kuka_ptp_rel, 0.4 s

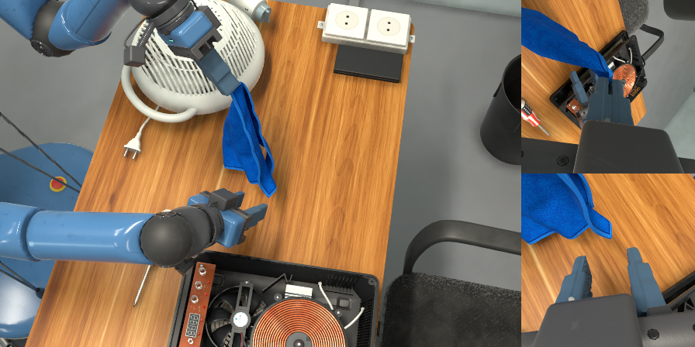R joints -4 30 76 36 -78 -67, 693 -49 115, 38 60 -70, 91 -37 17, 38. L joints -11 32 114 9 -104 72, 640 69 304, 61 -28 -74, 59 -46 66, 2. Torso joints 601. Camera 809 -438 1108, -10 41 -90, 98 20 -1

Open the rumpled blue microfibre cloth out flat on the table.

R: PTP_REL {A1 -4.49, A2 3.74, A3 -9.77, A4 -1.32, A5 8.83, A6 -3.51}
L: GRIP(0.1)
